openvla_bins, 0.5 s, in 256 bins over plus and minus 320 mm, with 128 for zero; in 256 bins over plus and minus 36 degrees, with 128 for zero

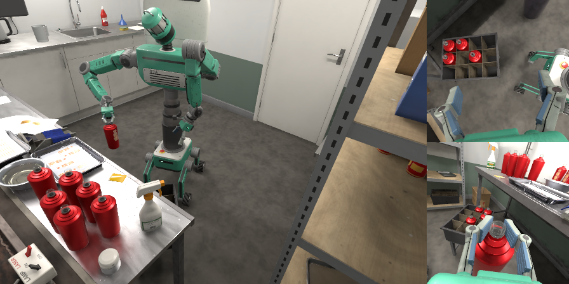R -652 -122 1560, 35 69 -64, -93 16 -34, 20. L -223 -20 1516, -55 77 31, -36 -55 75, 116. Base. Camera 1622, 7 -82 -57

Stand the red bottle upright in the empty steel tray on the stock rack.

128 128 128 128 128 128 0 128 128 128 128 128 128 255 112 185 178
